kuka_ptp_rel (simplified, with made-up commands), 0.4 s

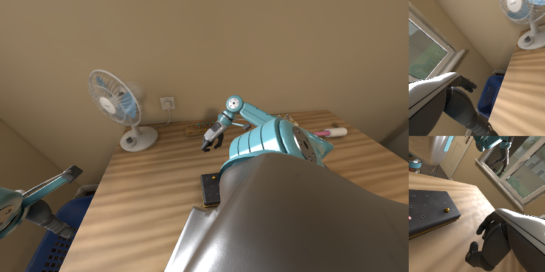R joints -39 43 59 111 101 -85 -69, 252 -480 100, 4 5 -100, 62 78 6, 11, tips 17 29 106, 17 65 108, 6 43 74. L joints 79 2 -66 107 33 -115 78, 471 -43 225, 0 0 -100, -100 0 0, 96, tips 15 12 123, 21 -106 124, 4 -106 125. Torso joints 251. Base. Head -68 42. Camera 123 -77 562, 28 -69 -67, -93 -38 0

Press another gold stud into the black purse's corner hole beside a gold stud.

R: PTP_REL {A1 5.96, A2 9.30, A3 -2.47, A4 -19.47, A5 -0.14, A6 5.55, A7 2.33}
R: GRIP(10.7)
L: PTP_REL {A1 0.12, A2 -0.04, A3 0.10, A4 0.08, A5 0.08, A6 -0.17, A7 0.01}
SET_torso({t1 -0.9})
